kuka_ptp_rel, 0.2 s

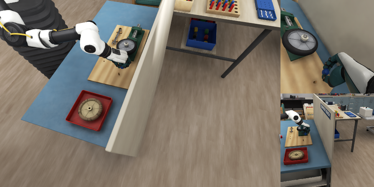R joints 18 50 75 53 -60 -9, 493 -577 89, 0 0 -100, 100 -6 0, 14, tips 16 30 124, 24 59 125, 7 60 124, -10 42 56, -22 41 51. Torso joints 360. Base. Camera 465 -1047 647, 12 44 -89, 96 -29 -2

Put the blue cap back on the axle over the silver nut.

PTP_REL {A1 1.78, A2 -3.13, A3 7.25, A4 -6.21, A5 -6.06, A6 6.58}
GRIP(0.0)
SET_thumb({thumb_x 1.0, thumb_y 5.0, thumb_z -3.0})
SET_index({index_x -1.2, index_y -3.7, index_z -2.3})
SET_middle({middle_x -0.7, middle_y -2.3, middle_z -1.0})
